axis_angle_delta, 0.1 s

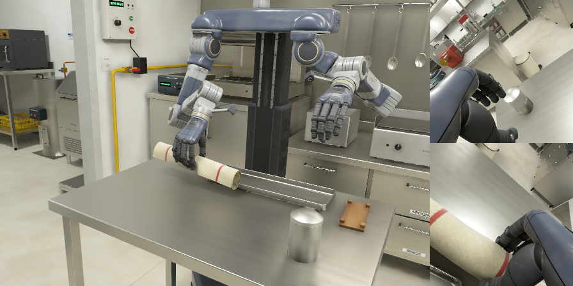R 447 -2 72, 0 0 -100, 100 3 0, 40, tips 19 1 124, 22 57 127, 3 55 127, -13 53 123, -28 74 109. L 438 379 225, 34 0 -94, -94 0 -34, 49, tips 15 -14 124, 21 -79 125, 4 -79 126, -12 -80 122, -28 -81 109. Base. Camera 1314 612 448, -82 -51 -28, -53 85 3

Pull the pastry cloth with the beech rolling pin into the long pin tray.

right position: 0.0 0.0 0.1; gripper: 2.5; thumb: -0.2 3.3 -0.3; index: -0.2 -1.9 -0.8; middle: 0.1 -1.0 -0.5; ring: 0.0 -0.6 -0.3; little: 0.0 -0.2 0.0
left position: 0.0 0.0 0.0; gripper: 4.9; thumb: 0.0 0.0 0.0; index: 0.0 -0.1 0.0; middle: 0.0 -0.1 0.0; ring: -0.1 0.0 0.0; little: 0.0 0.0 0.0
base: 0.0 0.0 0.0
